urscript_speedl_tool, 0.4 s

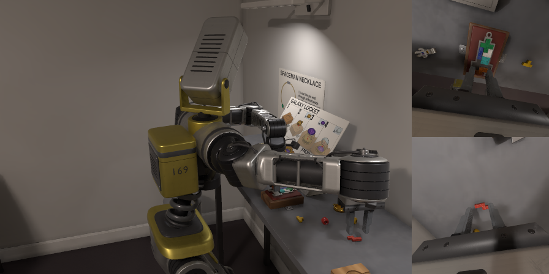R 403 593 855, 0 100 0, -100 0 -8, 36. L 212 571 1094, 0 100 0, 23 0 -97, 25. Base. Camera 636, -1 33 94, 100 4 0

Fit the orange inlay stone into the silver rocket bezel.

speedl(in_tool([0.000, 0.000, 0.000, 0.00, 0.00, 0.00]), a=5) # right
rq_move(173) # right
speedl(in_tool([0.001, 0.005, 0.015, 0.00, 0.00, -0.04]), a=5) # left
rq_move(217) # left
set_base([0.000, 0.000, 0.000])
